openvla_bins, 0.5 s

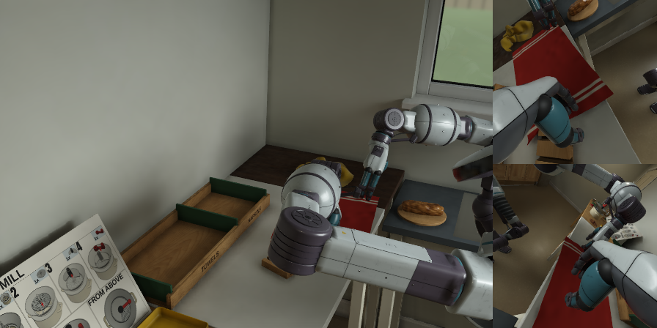R 419 92 1886, -14 88 46, -46 35 -82, 44, tips 22 25 153, 30 90 154, 6 90 155. L 245 256 1687, -14 99 1, -28 -3 -96, 43, tips 21 -26 153, 30 -90 155, 6 -91 154. Base. Camera 1803, 1 -91 -41

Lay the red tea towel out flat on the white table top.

128 128 128 128 128 128 95 128 128 128 128 128 128 128 128 128 98 130 136 133 177 147 93 128 128 128 128 128 128 128 128 128 128 128 128
